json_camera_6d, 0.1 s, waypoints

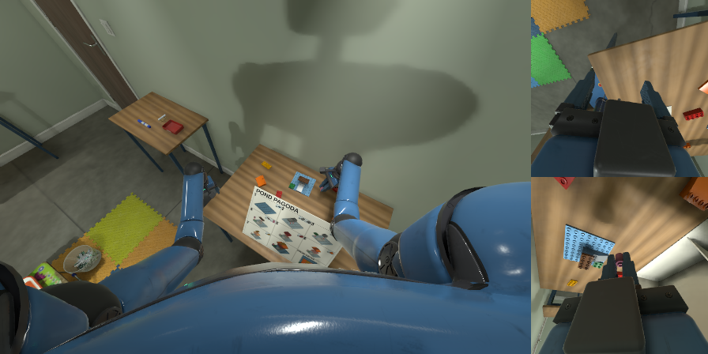R 303 57 934, -30 55 78, 18 83 -52, 14. L -289 93 915, 0 53 85, 85 -45 28, 84. Base. Camera 1704, 0 -53 -85
{"right": {"position": [0.303, 0.057, 0.934], "rotation": [0.937, 0.012, 0.350, 0.184, 0.833, -0.521], "gripper": 0.014}, "left": {"position": [-0.289, 0.093, 0.915], "rotation": [-0.531, -0.718, 0.451, 0.848, -0.450, 0.281], "gripper": 0.084}, "base": [0.000, 0.000, 0.000]}

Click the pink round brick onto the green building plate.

{"right": {"position": [0.213, 0.028, 0.964], "rotation": [0.946, 0.068, 0.316, 0.115, 0.842, -0.527], "gripper": 0.007}, "left": {"position": [-0.289, 0.093, 0.915], "rotation": [-0.540, -0.713, 0.447, 0.842, -0.457, 0.288], "gripper": 0.084}, "base": [0.000, 0.000, 0.001]}
